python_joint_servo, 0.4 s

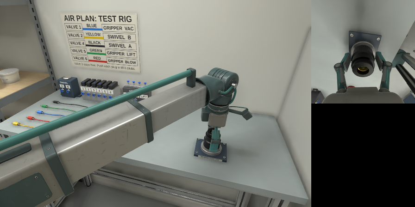R joints 37 94 159 160 0 -94 -136, 667 -473 45, 0 0 -100, -99 -15 0, 67. Torso joints 593. Camera 109 -435 494, 84 25 -49, 28 -96 -2
arm.servo_j([0.654, 1.634, 0.159, 0.160, -0.001, -1.636, -2.380])
arm.gripper.move(0.067)
torso.move(0.593)

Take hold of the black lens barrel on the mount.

arm.servo_j([0.654, 1.634, 0.159, 0.160, -0.002, -1.636, -2.920])
